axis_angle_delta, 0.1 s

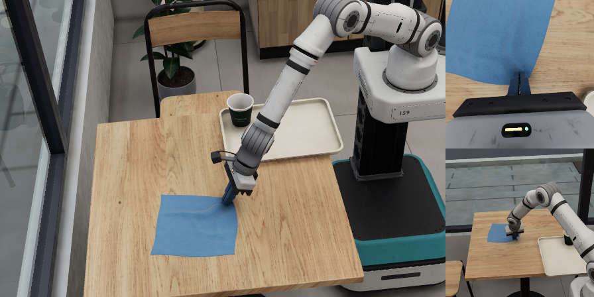R 412 -597 23, 2 -40 -92, -98 -17 6, 2. Camera 1753 -642 1421, -74 2 -67, 8 99 -6

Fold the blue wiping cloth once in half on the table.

position: 0.4 -1.1 1.6; rotation: -0.20 0.53 0.83 9.1; gripper: 0.4
